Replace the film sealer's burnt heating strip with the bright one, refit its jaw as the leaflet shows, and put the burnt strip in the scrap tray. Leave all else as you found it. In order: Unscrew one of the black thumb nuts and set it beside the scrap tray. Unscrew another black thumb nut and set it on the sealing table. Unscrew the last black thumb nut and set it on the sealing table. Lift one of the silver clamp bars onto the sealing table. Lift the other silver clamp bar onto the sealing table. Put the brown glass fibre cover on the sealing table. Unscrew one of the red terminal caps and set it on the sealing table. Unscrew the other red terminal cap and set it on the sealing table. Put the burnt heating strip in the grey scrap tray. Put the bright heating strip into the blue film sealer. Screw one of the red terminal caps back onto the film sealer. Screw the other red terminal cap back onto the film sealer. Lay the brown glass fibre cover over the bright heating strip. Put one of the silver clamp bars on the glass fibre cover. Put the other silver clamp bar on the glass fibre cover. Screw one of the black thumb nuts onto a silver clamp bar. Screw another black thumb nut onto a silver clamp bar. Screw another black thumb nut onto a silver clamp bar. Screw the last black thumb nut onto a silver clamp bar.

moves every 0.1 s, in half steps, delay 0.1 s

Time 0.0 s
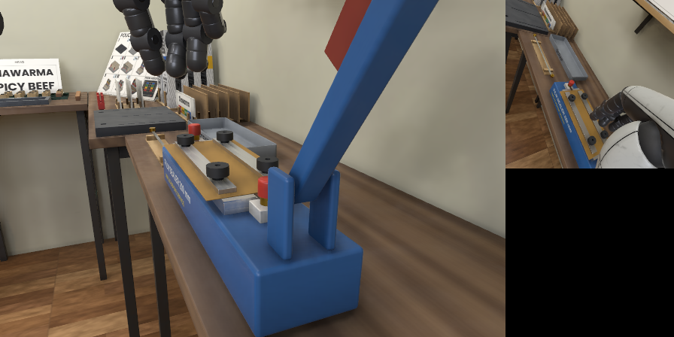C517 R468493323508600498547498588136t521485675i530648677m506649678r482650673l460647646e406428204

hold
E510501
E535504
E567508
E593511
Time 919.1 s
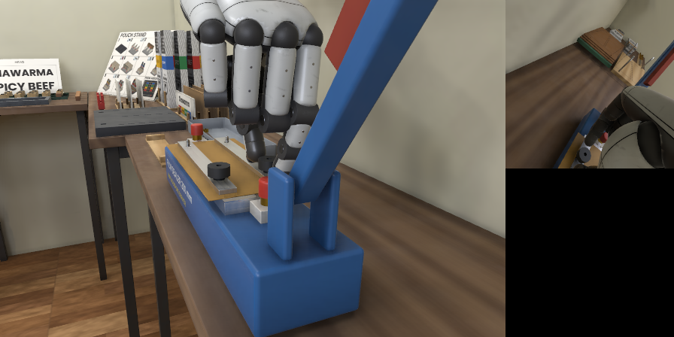C517 R506517346494600495548498412018t521539676i522594678m509563594r486559585l469557577e387459338

R500500498m499498505r500499506l500500502
R500500498500494500500t500500501m499499505r500500503l501500502
R500500498500476500500r500500502l501500502
R498498500500454500500m500501502l501500502
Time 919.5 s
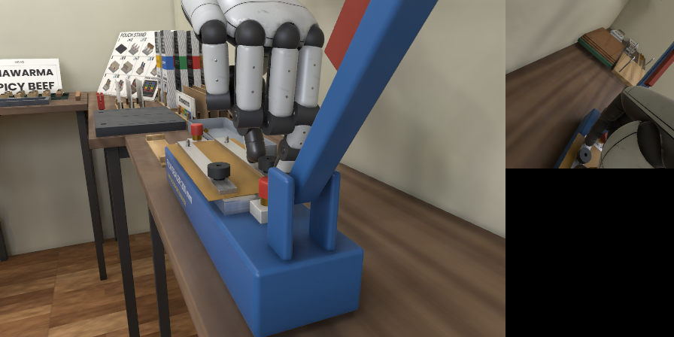C517 R506517346494600495550498413017t521538676i522594678m509559602r486557593l469556581e387459338

R496498499502430498500m500501502l500500502
R496498499502414498500m500501502l500499502
R496498497500420498500m500501502
R498496498501430496500m500502502
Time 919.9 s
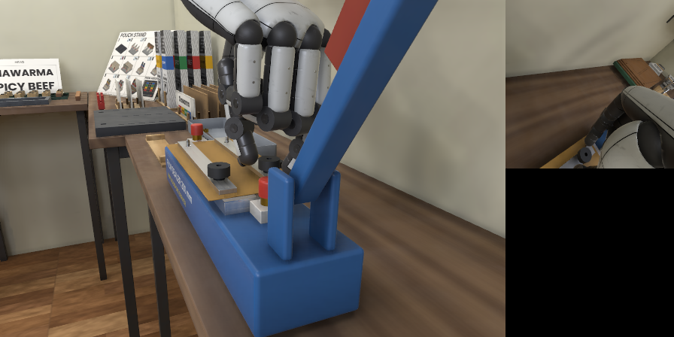C517 R505517346496600492584500446017t522539677i522594678m509560604r486557594l469556584e376458333

R498496500503436496500
R498496498503442496500
R498500498502446498500
R498498498502444498500
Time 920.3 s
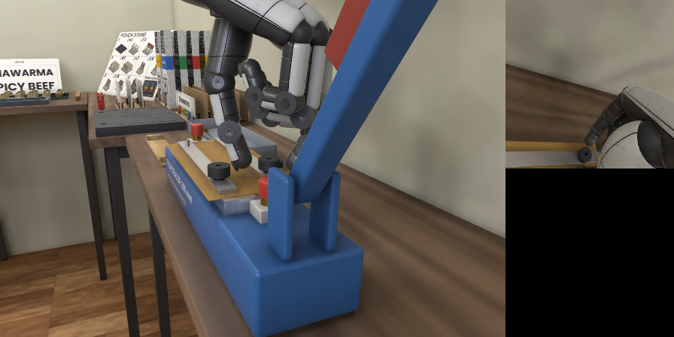C517 R504517346500600491600499493018t522539677i522594678m509562606r486557594l469555585e370458332

R500498498504444499500
R500498498504444499500
R500500500502444498500
R500498500502444498500
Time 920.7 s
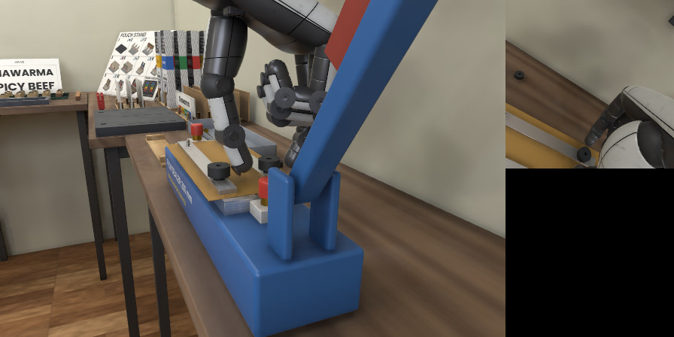C517 R504517345504600493594499534018t522539677i522594678m509562606r486557594l469555585e373458332

R498498500502440500500
R498498500502434502500
R498500500502430502500
R500500498504422503500
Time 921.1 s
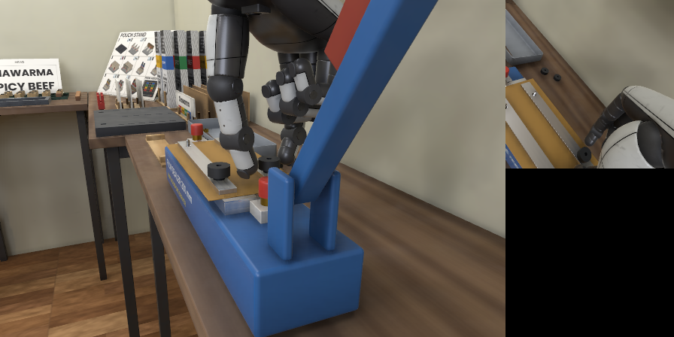C517 R503517344507600495569499572018t522539677i522594678m509562606r486557594l469555585e383458331

R500500500504416503500
R502500500501424504500
R500500502501440504500
R500498502501464504500
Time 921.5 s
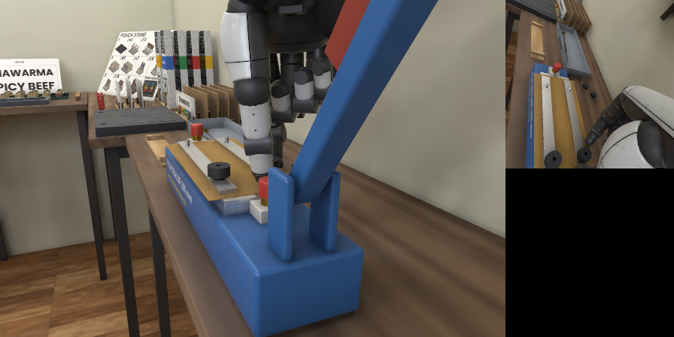C517 R503517342509600500518499598018t522539677i522594678m509562606r486557594l469555585e401463327

hold
hold
hold
hold
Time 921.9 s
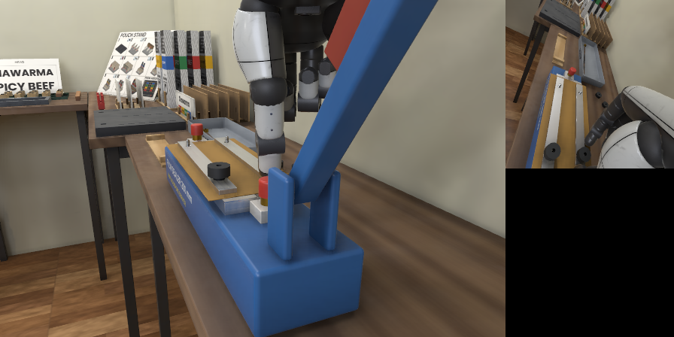C517 R504517342508600502502498600018t522539677i522594678m509562606r486557594l469555585e408466327

hold
R496500501500498500500
hold
hold
Rt500502500
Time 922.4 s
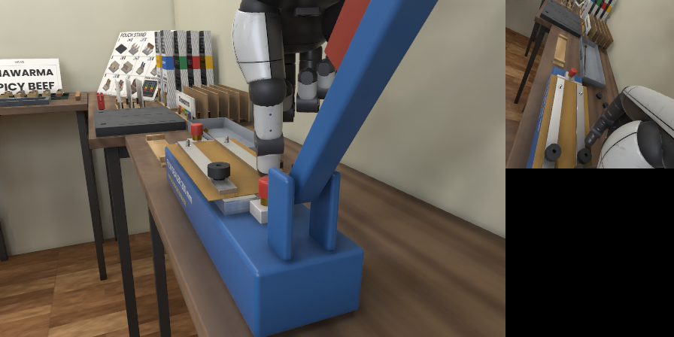C517 R504517343507600502501498600018t522539677i522594678m509562606r486557594l469555585e408466327

Rt500506500i500495500
hold
Rt499506500i500495500
Rt499505500i500495500
Rt500502500i501495500
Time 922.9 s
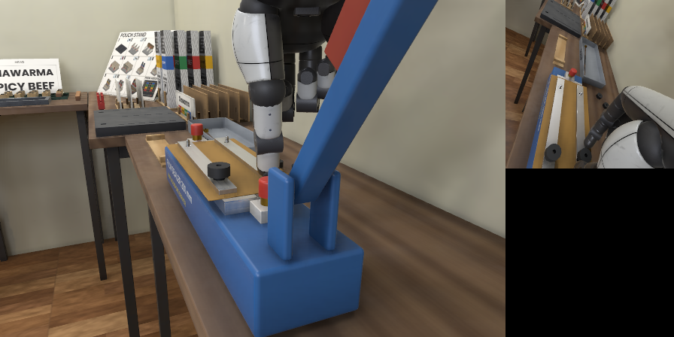C517 R504517343507600502501498600010t522545677i522590678m509562606r486557594l469555585e408466327

Rt500500499i501494500
Ri501494500
Rt500506499i500497499m500500499
Rt501511498i501494497m500500496r500500497l501501497
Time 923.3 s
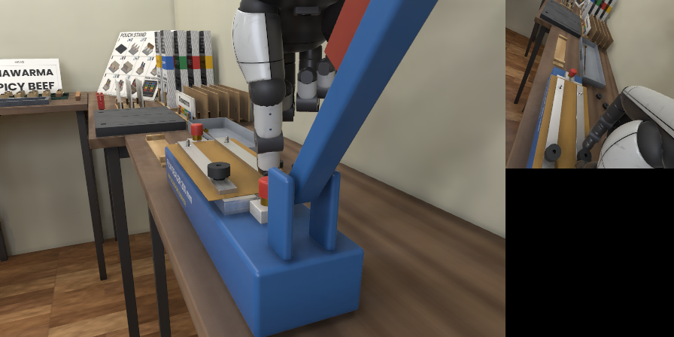C517 R504517343507600502501498600007t521545677i522585679m509562606r486557594l469555585e408466327

Rt501514497i501491497m500499495r500500496l501501496
R500498500500516500500t501512497m500500495r500500496l501501496
R500498500500536500500m500500495r500500496l501501496
R498498500500558498500m500500496r500500496
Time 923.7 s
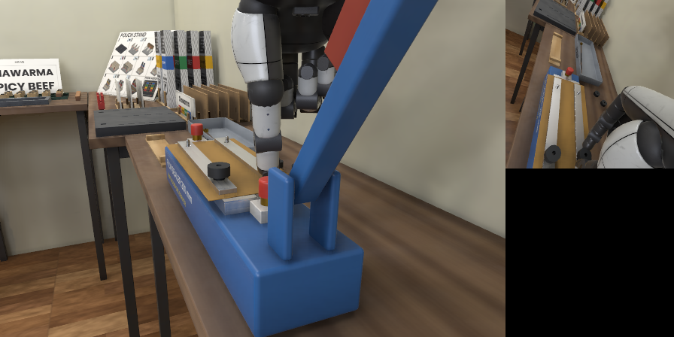C517 R504517343507600501506498600005t521547677i522585678m509562601r486557590l470556581e407465327

R498498500498576498500i501491497m500500496r500501496l500501497
R500498500498580498500m500500496r500501496l500501497
R500498500499576496500m500500496r500501496l500501497
R498498500499572496500m500500496r499501496l500501497
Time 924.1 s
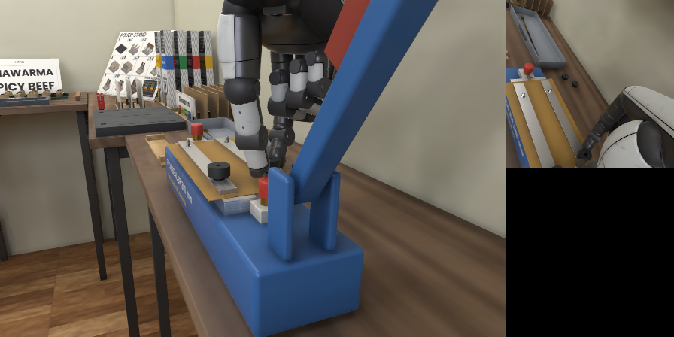C517 R503517344505600497560499580005t521547677i522585678m509563595r486558584l470558576e391460329

R498498500499568496500m500500496l500501497
R498498500499562496500m500501496r499502498
R498498500499558496500
R498498500498556498500
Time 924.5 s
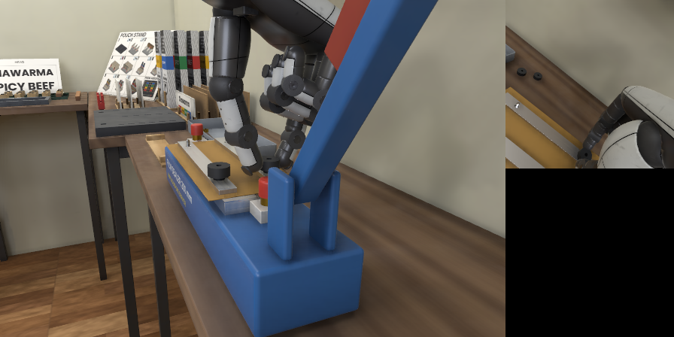C517 R504517345503600495591499542005t521548677i522585678m509563590r486560580l469559573e376458332

R498498500496556497500r500502499
R498500500496556499500
R498500500498554500500
R500500500498556500500
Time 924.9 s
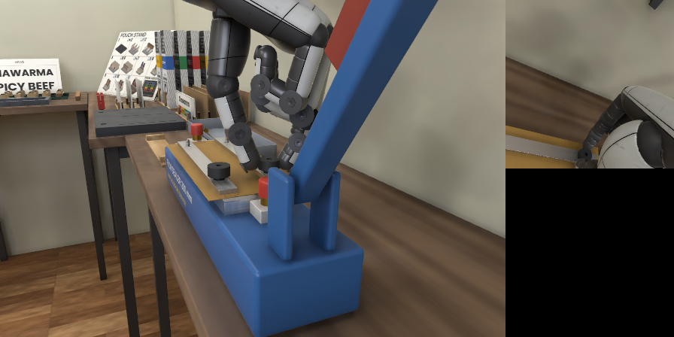C517 R504517346501600494600499501005t521548677i522586678m509564589r486561580l469559572e370458332

R498500500496558499500
R500498500496562499500
R500498500498566502500
R500498500498582502500
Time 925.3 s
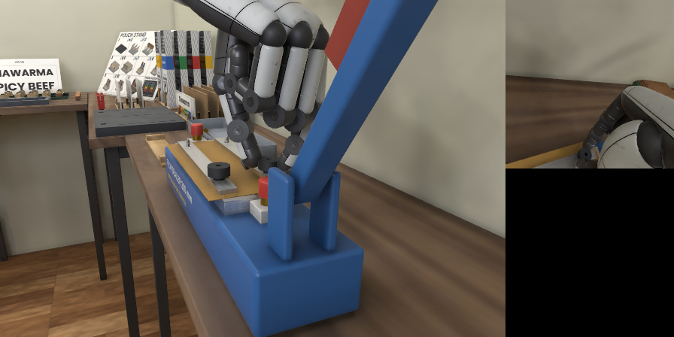C517 R505517346499600493590498457005t521548677i522586678m509564589r486561580l469559572e371458332

R500498500498586502500
R500498500498572502500
R498498500497548504500
R498498500499524504500
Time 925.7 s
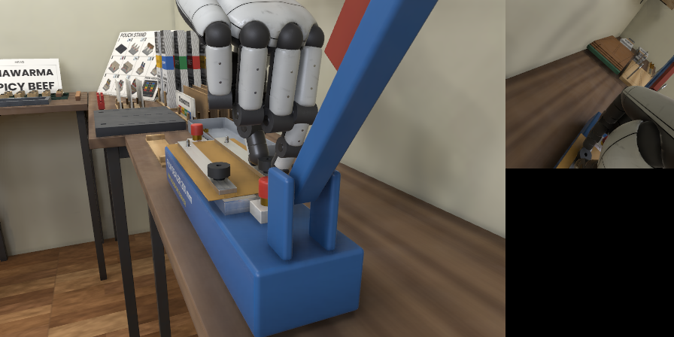C517 R506517346496600495553498416005t521548677i522585678m509564589r486561580l469559572e383458336

hold
R498498500
hold
Rt501506498i501494498
